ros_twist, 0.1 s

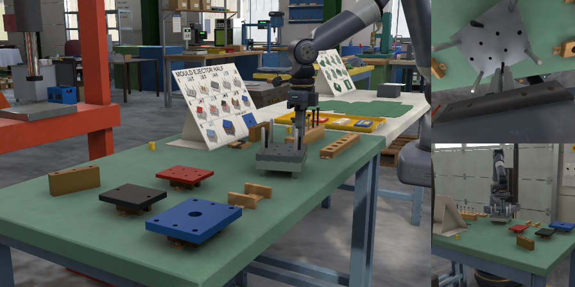R 408 295 965, 0 0 -100, 7 -100 0, 7. Base. Camera -66 1542 1252, 50 -83 -23, -86 -51 -1

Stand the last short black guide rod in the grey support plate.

twist: {linear: {x: -0.003, y: 0.006, z: 0.000}, angular: {x: 0.00, y: 0.00, z: 0.00}}
gripper: {position: 0.021}
cmd_vel: {linear: {x: 0.000, y: 0.000}, angular: {z: 0.00}}
